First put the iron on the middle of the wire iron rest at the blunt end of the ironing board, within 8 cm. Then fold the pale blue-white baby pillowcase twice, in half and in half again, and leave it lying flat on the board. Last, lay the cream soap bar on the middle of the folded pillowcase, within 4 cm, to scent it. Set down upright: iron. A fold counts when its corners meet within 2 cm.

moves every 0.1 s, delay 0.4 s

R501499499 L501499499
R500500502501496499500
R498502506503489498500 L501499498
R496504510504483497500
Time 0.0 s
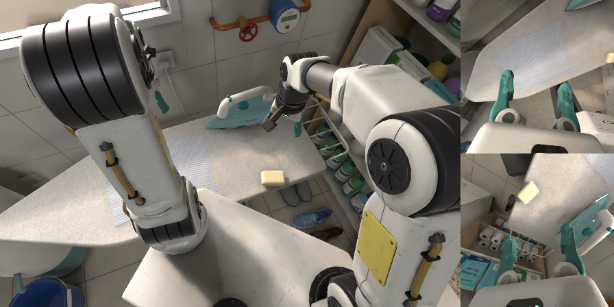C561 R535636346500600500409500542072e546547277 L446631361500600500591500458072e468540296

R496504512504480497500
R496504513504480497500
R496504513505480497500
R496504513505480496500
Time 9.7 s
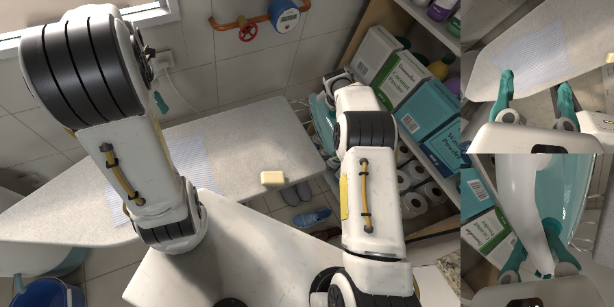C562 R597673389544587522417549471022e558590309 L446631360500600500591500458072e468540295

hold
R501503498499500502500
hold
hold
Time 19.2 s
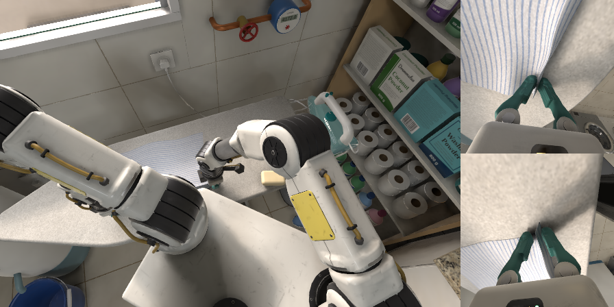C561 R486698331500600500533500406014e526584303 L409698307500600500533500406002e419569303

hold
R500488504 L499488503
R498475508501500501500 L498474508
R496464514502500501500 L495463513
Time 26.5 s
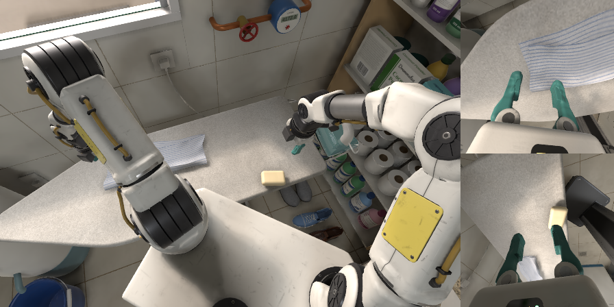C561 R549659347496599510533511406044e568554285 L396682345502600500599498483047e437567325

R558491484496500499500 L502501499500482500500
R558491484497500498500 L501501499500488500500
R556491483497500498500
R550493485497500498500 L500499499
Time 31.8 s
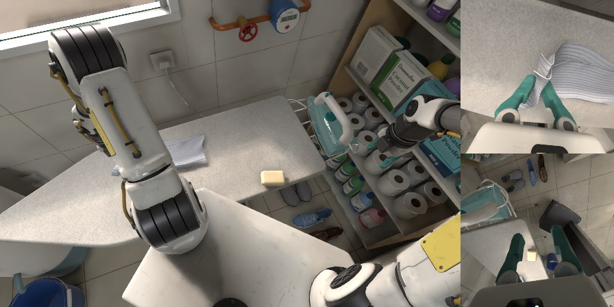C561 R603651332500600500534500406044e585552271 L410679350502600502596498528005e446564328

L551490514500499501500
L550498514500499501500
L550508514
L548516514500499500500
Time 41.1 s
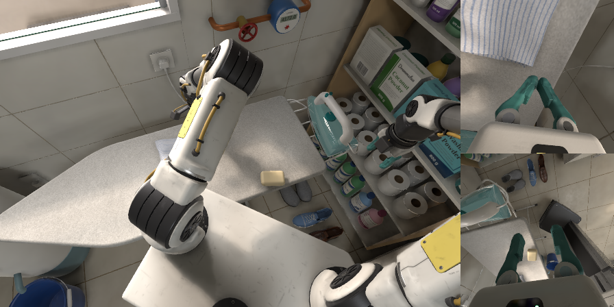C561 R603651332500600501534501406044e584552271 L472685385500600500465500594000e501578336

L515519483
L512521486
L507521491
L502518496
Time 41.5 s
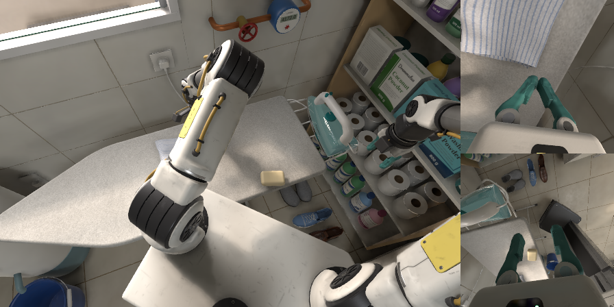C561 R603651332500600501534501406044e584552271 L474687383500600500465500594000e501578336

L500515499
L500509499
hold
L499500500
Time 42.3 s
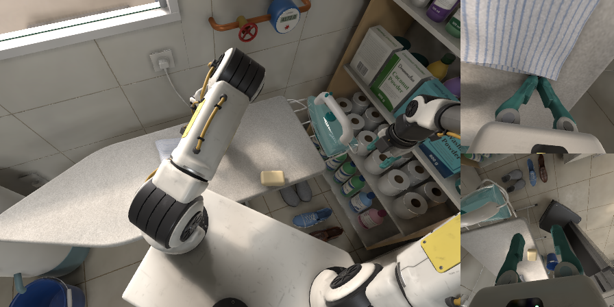C561 R603651332500600501534501406044e584552271 L478698379500600500465500594000e503583338

hold
L498496500e503500498
L499487500
L497479502
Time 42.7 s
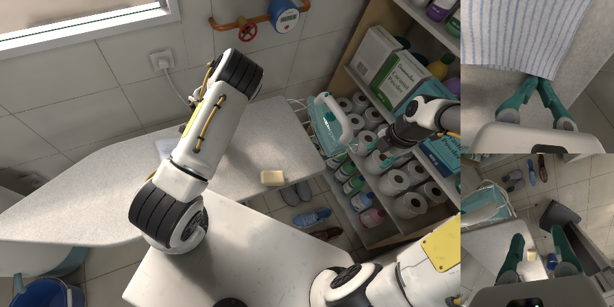C561 R603651332500600501534501406044e584552271 L477698380500600500465500594000e502584339

L494473505
L492474508
L490475510
L491481509
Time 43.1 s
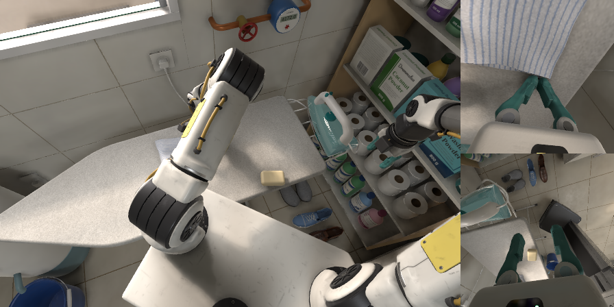C562 R603651332500600500534500406044e584552271 L476695381500600500465500594000e502584338

L495490505
hold
L500499499
hold
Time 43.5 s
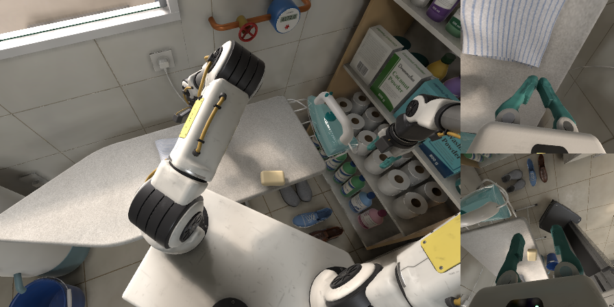C561 R603651332500600501534501406044e584552271 L473686384500600500465500594000e502579336

L499501499
L497511498
L495522498
L495528497
L497526498
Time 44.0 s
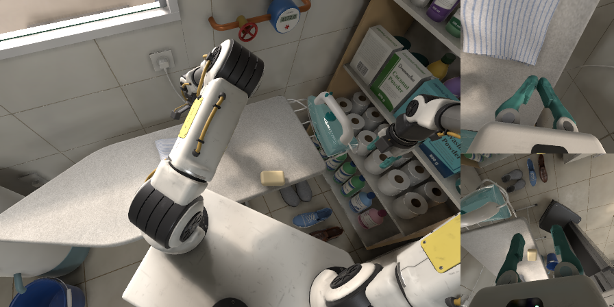C561 R603651332500600501534501406044e584552271 L473684385500600500465500594000e501578336

L499520498
L500515499
L500508499
hold
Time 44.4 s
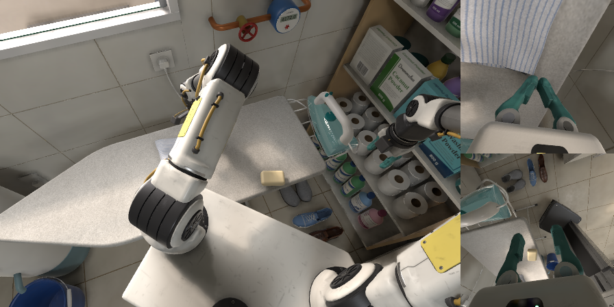C561 R603651332500600501534501406044e584552271 L471693385500600500465500594000e500582339

L502500498
L504500498
L506500497
L507500497
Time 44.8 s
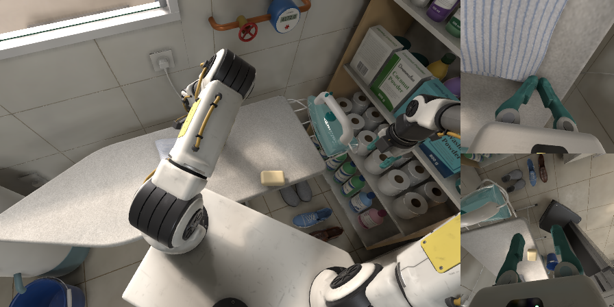C561 R603651332500600501534501406044e584552271 L471698385500600500465500594000e499587341

hold
L503499498
L501492498
L501483499
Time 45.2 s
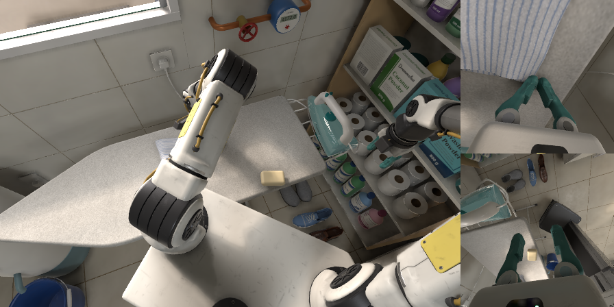C561 R603651332500600501534501406044e584552271 L473698384500600500465500594000e499586341

L501474500
L503471502e507485490
L504472502e508487490
L504475503
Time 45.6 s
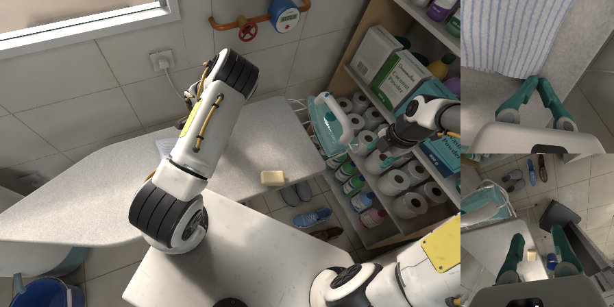C561 R603651332500600500534501406044e584552271 L474696384500600500465500594000e500585340

L503484501
L500493500
hold
hold
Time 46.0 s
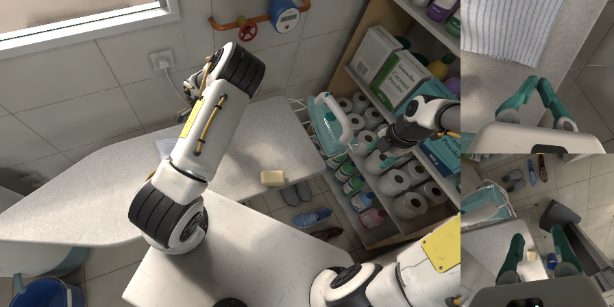C561 R603651332500600501534501406044e584552271 L475686385500600500465500594000e502579336

L500499499
L500499498500497500510
L500500498500491500506
L499501497500485500507
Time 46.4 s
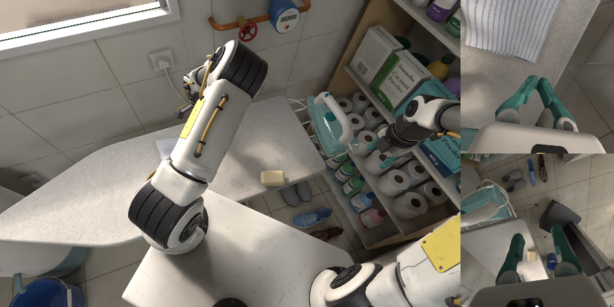C561 R603651332500600501534501406044e584552271 L475684385500600500465500594000e503577335

L499502497500482500500
L499502496500481500508
L499502496500481500500
L499501496500481500500
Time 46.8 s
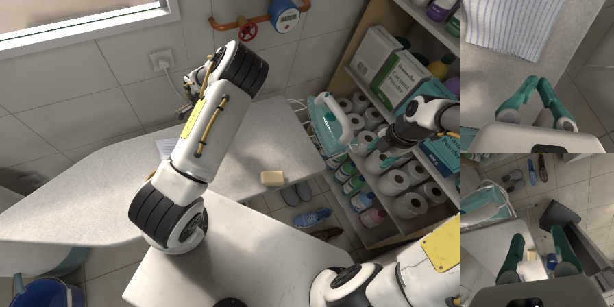C561 R603651332500600501534501406044e584552271 L475684385500600500459500591000e503577335

L499501496500481500500
L499502496501481500504
L498502497501481500500
L498502497500481500500
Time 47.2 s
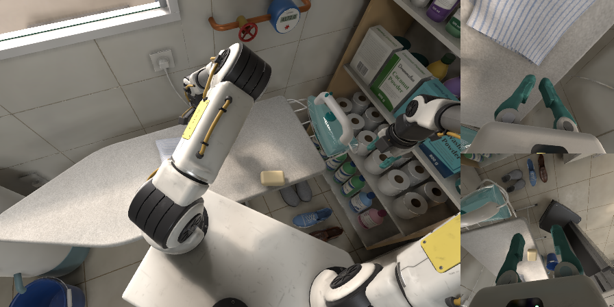C561 R603651332500600501534501406044e584552271 L475685384500600500437500578007e504579335

L498501496500482500500e499501501
L499501496500482500504e498499501
L499501496500483500500
L499501498500487500500
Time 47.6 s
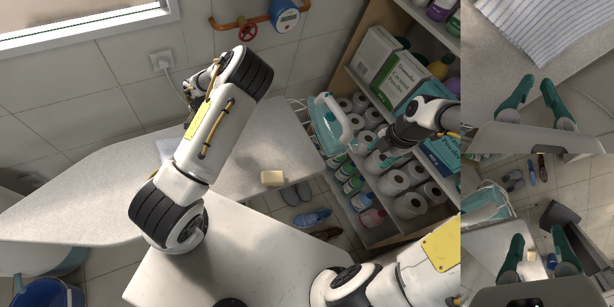C561 R603651332500600501534501406044e584552271 L475686383500600500420500560011e505579334

L500500498
hold
L500499499
hold
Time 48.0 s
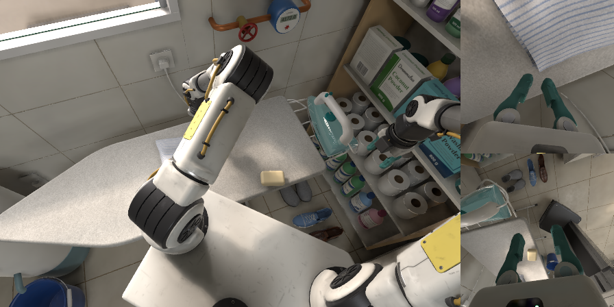C561 R603651332500600501534501406044e584552271 L474687382500600500408500540015e505579334

L499501499
L500509500
L500519500
L500524500
L500522499
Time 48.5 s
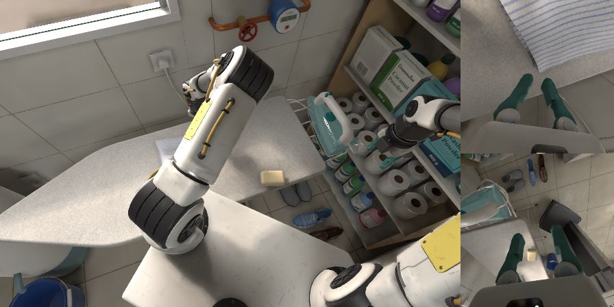C561 R603651332500600501534501406044e584552271 L475687382500600500407500537015e505580334

L500517499
L500513499
L500507499
L500503499501500500494
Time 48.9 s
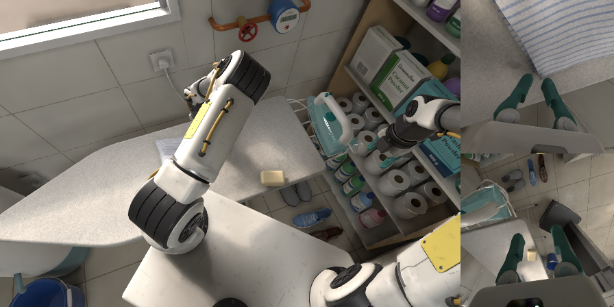C561 R603651332500600501534501406044e584552271 L475694382500600500407500537015e505584337

L499502500
R499500500499500500500
L498502500
R499499500 L497502500
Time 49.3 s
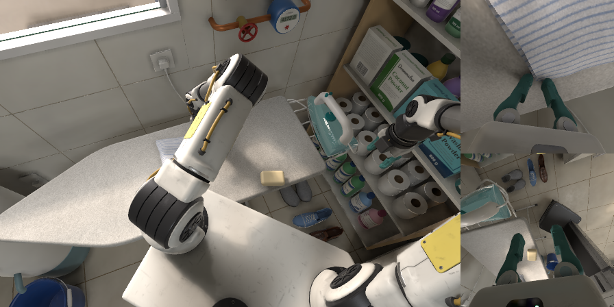C561 R603651332500600501534501406044e584552271 L475698382500600500407500537015e504587339

L497501500500500499497
L497501500
L498500500500500500506
L498501499500500500500
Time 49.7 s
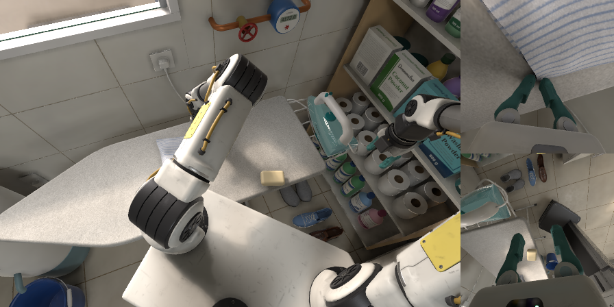C561 R603652332500600500534500406044e584553272 L474698382499600500407499537007e504588339

hold
L499500499
L499497500
L499494500500500500515
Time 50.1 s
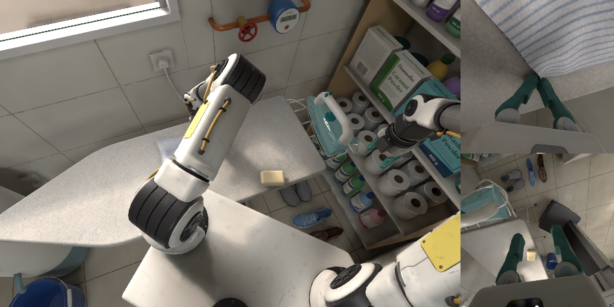C561 R603651332500600500534500406044e584553271 L474698383500600500407500537001e503588339

L499494499
hold
hold
L500497499
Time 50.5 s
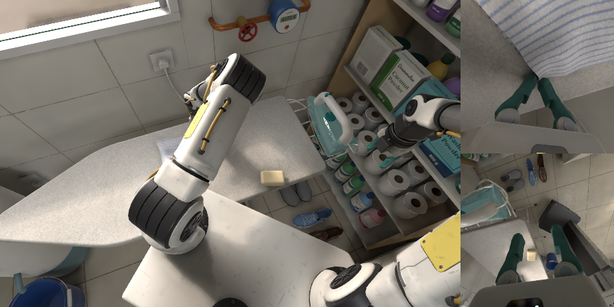C561 R603651332500600500534500406044e584553271 L474698382500600500407500537008e503587339

L499488499
L499477499
L500472499
L500474499
